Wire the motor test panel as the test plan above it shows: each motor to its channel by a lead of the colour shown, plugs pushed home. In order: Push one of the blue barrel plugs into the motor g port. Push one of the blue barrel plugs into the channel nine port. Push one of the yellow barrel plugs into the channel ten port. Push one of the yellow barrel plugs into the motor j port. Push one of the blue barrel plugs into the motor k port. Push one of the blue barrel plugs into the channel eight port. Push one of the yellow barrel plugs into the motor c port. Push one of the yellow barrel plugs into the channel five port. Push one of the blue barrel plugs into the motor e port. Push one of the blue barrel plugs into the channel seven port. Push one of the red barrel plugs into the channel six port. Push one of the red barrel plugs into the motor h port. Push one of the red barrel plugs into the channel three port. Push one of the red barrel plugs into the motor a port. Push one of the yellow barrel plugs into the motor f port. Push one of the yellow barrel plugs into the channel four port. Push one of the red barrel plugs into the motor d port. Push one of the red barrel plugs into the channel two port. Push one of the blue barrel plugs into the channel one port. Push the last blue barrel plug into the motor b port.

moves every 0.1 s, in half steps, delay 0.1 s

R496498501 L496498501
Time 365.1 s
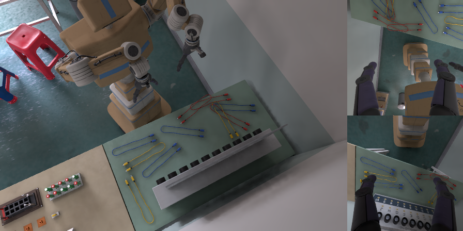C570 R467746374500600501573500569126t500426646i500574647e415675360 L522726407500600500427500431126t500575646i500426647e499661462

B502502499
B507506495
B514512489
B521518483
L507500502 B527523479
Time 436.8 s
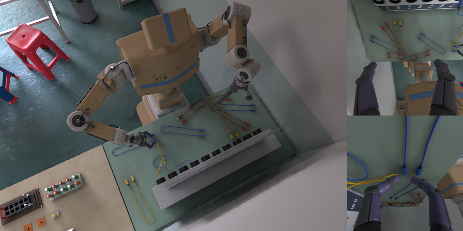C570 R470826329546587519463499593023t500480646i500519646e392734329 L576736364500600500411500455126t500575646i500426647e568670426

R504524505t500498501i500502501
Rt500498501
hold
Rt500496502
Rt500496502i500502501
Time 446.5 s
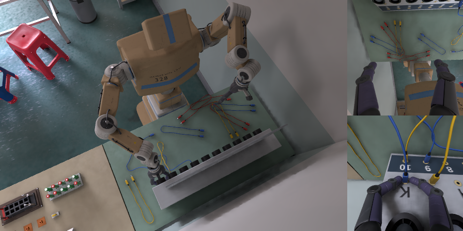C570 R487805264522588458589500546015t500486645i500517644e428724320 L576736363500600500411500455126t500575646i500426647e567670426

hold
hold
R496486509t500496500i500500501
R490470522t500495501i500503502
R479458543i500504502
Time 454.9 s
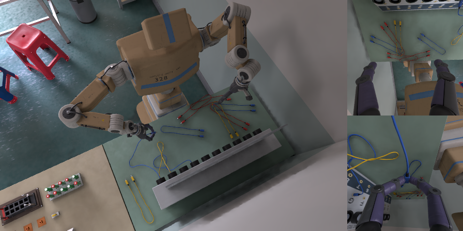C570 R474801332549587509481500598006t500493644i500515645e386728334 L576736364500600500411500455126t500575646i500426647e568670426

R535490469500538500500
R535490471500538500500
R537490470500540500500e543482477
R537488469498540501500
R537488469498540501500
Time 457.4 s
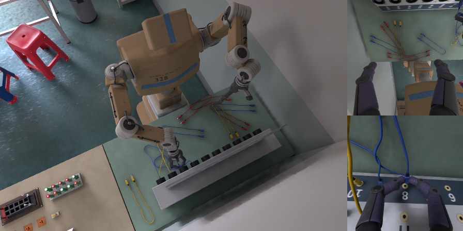C570 R512822287523587456588500547006t500493644i500515645e448733322 L576736364500600500411500455126t500575646i500426647e568670426

hold
R505500488502498499500
R511502474
R513500471
R510496478
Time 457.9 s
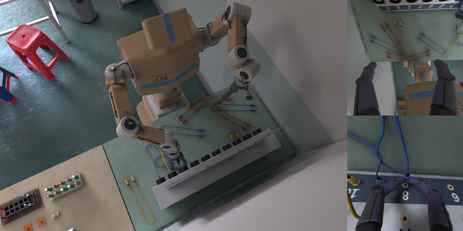C570 R514823283524587457588500548006t500493644i500515645e449734322 L576736364500600500411500455126t500575646i500426647e568670426

R509496481
R511498482
R511500480
R510502478
hold
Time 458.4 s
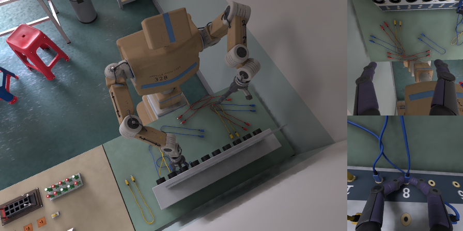C570 R516823279524588458587500549006t500493644i500515645e453736323 L576736364500600500411500455126t500575646i500426647e568670426

R507500490498500499500
R504498493
R501498498
hold
hold
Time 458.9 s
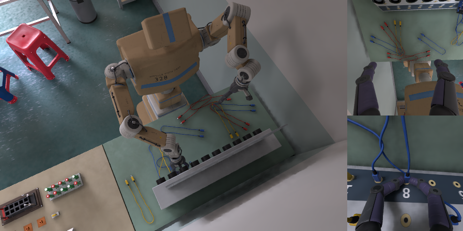C570 R516823279524587458587500549006t500492644i500515644e453736323 L576736364500600500411500455126t500575646i500426647e568670425

hold
Rt500485503i500506503
Rt500483503i500507504
Rt500481503i500508504
Rt500488501i500506502
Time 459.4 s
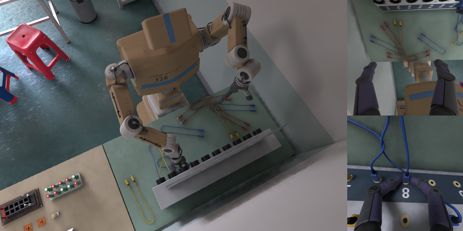C570 R516824279524587458587500549020t500483645i500519647e453736323 L576736364500600500411500455126t500575646i500426647e568670425

R495494506t500492501
R493496519t500495501
R492498531t500501501i500500499
R491498534t500505500
R493498527t500506499i500498499
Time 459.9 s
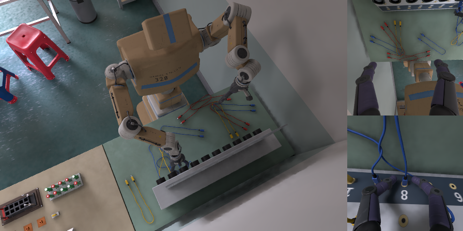C570 R515823283524587457587500549031t500474647i500522647e451736323 L576736363500600500411500455126t500575646i500426647e568670426

R496498516
Ri500498500
Rt500501500
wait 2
Rt500504500i500495500
Rt500505500
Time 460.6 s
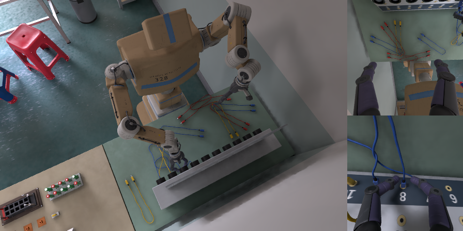C570 R515824285524587457587500549023t500480646i500520647e450736322 L576736364500600500411500455126t500575646i500426647e568670426

Ri500495500
Rt500505500i500495500
Rt500504500i500495500
Rt500505500i500495500
Rt500499500i500495500
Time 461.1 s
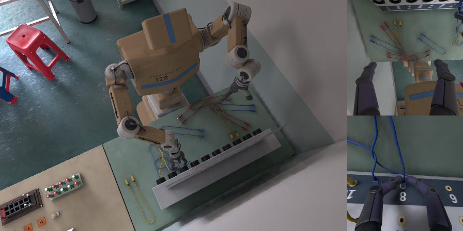C570 R515824285524587457587500549009t500487646i500512647e450736322 L576736364500600500411500455126t500575646i500426647e568670426

Rt500499500i500495500
Ri500495500
Ri500494500
Ri500499500
Rt500512496i500484492
Rt500522489i500471481
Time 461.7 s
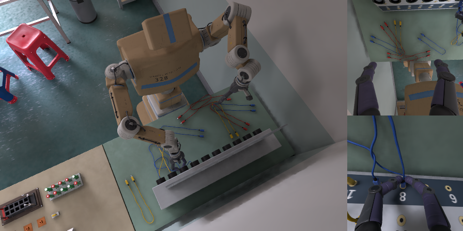C570 R515824285524587457587500549003t500487646i500506647e450736322 L576736364500600500411500455126t500575646i500426647e568670426

R501498498t500522489i500470481
R503496495
R505496490t500522489i500468479
R508496485t500524487i500465476
R508496483t500527485i500462472
Rt500527484
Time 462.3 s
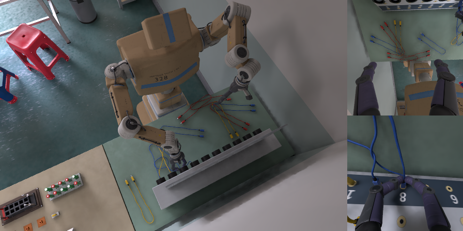C570 R515824285524588458587500549000t500489645i500505646e451736323 L576736364500600500411500455126t500575646i500426647e568670426

R504496491e507492502
R501494498e502492499
R501494498
hold
R501494498
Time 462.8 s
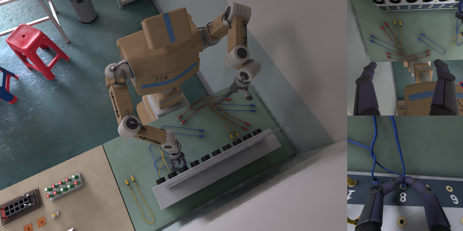C570 R515824285524588458587500549000t500489645i500505646e451735323 L576736363500600500411500455126t500575646i500426647e568670425

hold
Rt500526485 L501500502500498500500t500495500i500506500
Rt500518490i500473482 L503508497501488502500t500488500i500512500
Rt500503498i500496495 L507520494503474503500t500488500i500512500e517520472
Rt500491501i500513500 L508528493504466505500t500490500i500511500e525526464
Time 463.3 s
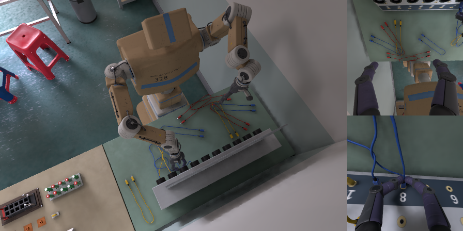C570 R515824285524587458587500549000t500489645i500505646e451735323 L577737363499600500412500452121t500569646i500432647e568670425

R502492499t500489501i500516501 L507530494504464505500t500493500i500511500e528528467
R495480512t500489502i500517502 L507530496504464505500t500495500i500511500e527526469
R487464527t500495501i500509501 L507528496505462503500t500495500i500511500e523526472
R484438538t500499500i500502500 L505530496505462503500t500494500i500511500e521524473
R483420542t500501500 L507532496504462505500t500493500i500511500
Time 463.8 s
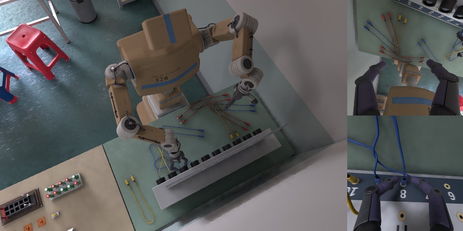C570 R514820286524587457587500549028t500478646i500522647e449732322 L579745361494600503433499426091t500556646i500449647e576676418

R480410545 L508532493504462505500t500492500i500511500
R476408546502502501500t500501500i500499500 L508532491504464505500t500492500i500512500
R461412545505504503500 L506532492502464506500t500492500i500512500
R447416540508508506500e468436511 L508532493502462506500t500492500i500512500
R433424536512512507500e462422521 L508532491502462506500t500492500i500512500
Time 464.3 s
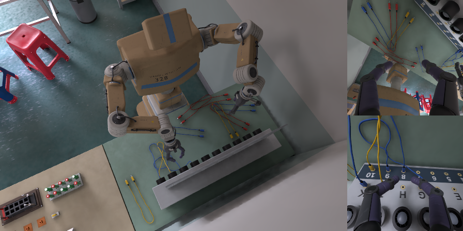C570 R507798297524587458588499548026t500479646i500521646e441718322 L581754358488599504463499407063t500545646i500465647e584683414

R424432532515514508500e454416528 L508530491500462506500t500489500i500511500
R417436530517516508500e449426531 L510530491500462506500t500488500i500506500
R417438530519518507500e445438533 L510528493500464506500t500487500i500504500
R417440530519518507500e444444537 L508530493500462506500t500494499i500502499
R419440530519516507500e445452539 L508530491497462505500t500493498i500513496
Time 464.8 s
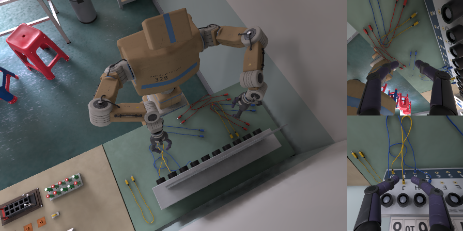C570 R487781306514593466593499536025t500479646i500521646e427698329 L584763355481598500497499400034t500529647i500478647e593691412

R420438532519516507500e443460539 L508532491497462505500t500495500i500501500
R423440530517516508500e448462542 L508530493498464507500t500492498i500510497
R434452525514514506500e461472536 L508532493498462507500t500498501i500494502
R455468517511510503500e475486520 L508532493498462507500
R476482509 L508534493497462505500
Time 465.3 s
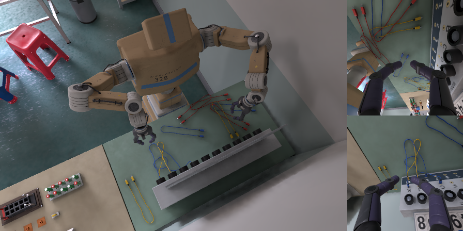C570 R467767313506597477597499523025t500479646i500521646e411688340 L586772352478597491532499405016t500519645i500486645e602699414

L507534494495464506500
L506534492495464506500i500499500
R501498502501500502500 L506530492495462506500
R499498502 L507528494495462506500
L509528495495464504500
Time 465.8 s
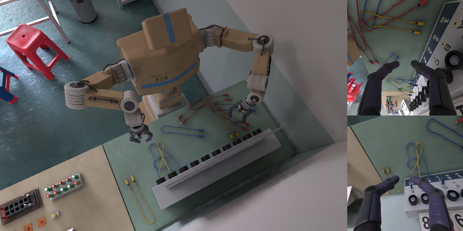C570 R464765313505598480598500521025t500479646i500521646e409687341 L588782349477596481563499422025t500521646i500480647e610708418

L508528493495464504500
L507530494495462504500
L507532494493462504500
L507530494493462504500
L507528494493462504500
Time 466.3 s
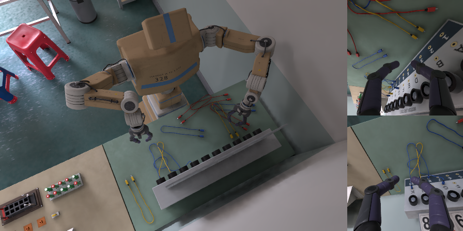C570 R464765313504598480598500521025t500479646i500521646e409687341 L591790347483594469586499448025t500521646i500480647e615716421

L507530494494464502500
L506530492494464502500
L506532492492462502500
L507532494492462500500
L507532494494464500500
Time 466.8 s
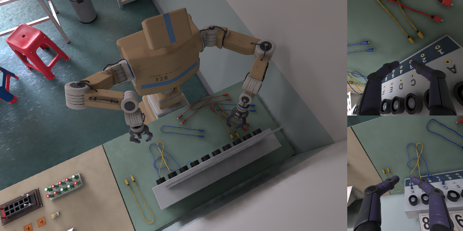C570 R464765313504598480598500521025t500479646i500521646e409687341 L593799344493591460598499481025t500521646i500480647e617723421

L504532493494462500500
L504530491494462500500e487516477
L504530493493462498500
L506528492493464498500
L506534492492464500500
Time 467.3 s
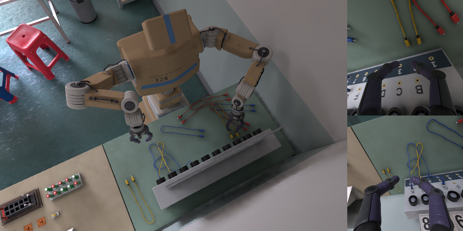C570 R464765313504598480598500521025t500479646i500521646e409688342 L595808341508589455599499516025t500521646i500480647e616728417

L506540492492464500500
L504542491496476499500
L504542491498488499500
L503524497
L501506502
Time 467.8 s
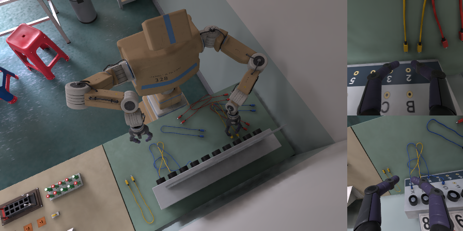C570 R464765313504598480598500521025t500479646i500521646e409688342 L597819338520587454592500540025t500521646i500480647e612736411

hold
hold
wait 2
L499496502
L499494502
hold
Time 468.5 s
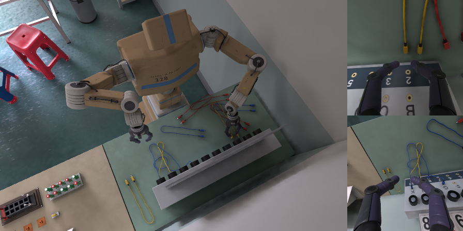C570 R464765313504598480598500521025t500479646i500521646e409688342 L597820338520586454592500540025t500521646i500480647e612737411

hold
hold
L502510506t500497499i500504499
L502524508t500492498i500511497
L503536510t500497499i500505499
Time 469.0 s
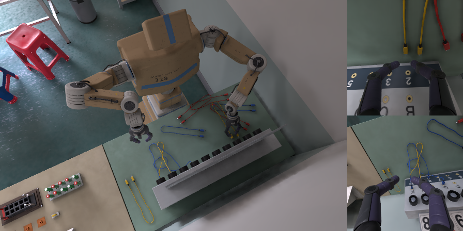C570 R464765313504598480598500521025t500479646i500521646e409688342 L597822339520586454592500540022t500520646i500481646e612737411

L502538508t500501501i500498501
L502534508
L502524508t500502501i500496501
L500512506501500502500
L499502504
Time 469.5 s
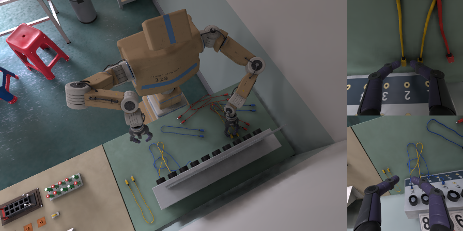C570 R464765313504598480598500521025t500479646i500521646e409688342 L598831340520587454592500540020t500519646i500482647e612743412

L499498502500500500500
hold
Lt500495500i500505500
hold
Lt500495500
Lt500495500i500505500
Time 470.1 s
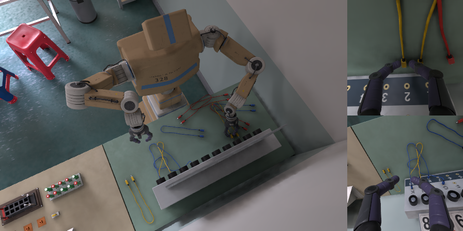C570 R464765313504598480598500521025t500479646i500521646e409688342 L598831340520587454592500540014t500515646i500484647e612743412

Lt500495500i500505500
Lt500499500i500501500
Lt500490495i500516493
Lt500480489i500530483
Lt500472483i500539473
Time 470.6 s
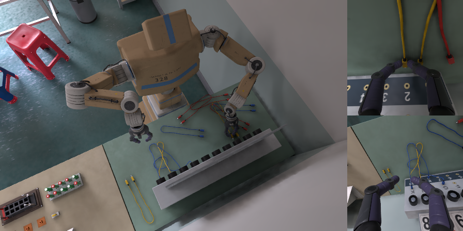C570 R464765313504598480598500521025t500479646i500521646e409688342 L598831340520587454592500540008t500512646i500487647e612743412

Lt500474484i500538474
Lt500474485
Li500538475
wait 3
L499496502
L497492503
